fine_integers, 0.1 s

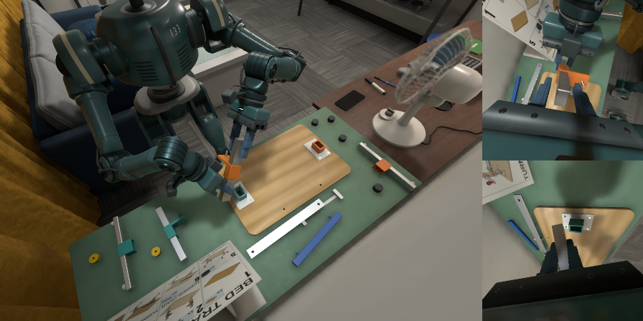R 542 -32 139, 25 43 -87, -94 -10 -32, 17. L 503 35 230, 32 -54 -77, -94 -10 -32, 42. Base. Camera 808 -127 697, -48 27 -83, 54 84 -4
54159,-3189,13902,-20065,16915,1274,1745,50338,3513,22999,19883,-19889,9704,4190,0,0,0

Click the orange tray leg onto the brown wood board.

54152,-3203,13922,-20072,16886,1268,54,50341,3514,23097,19882,-19886,9716,190,0,-1,0
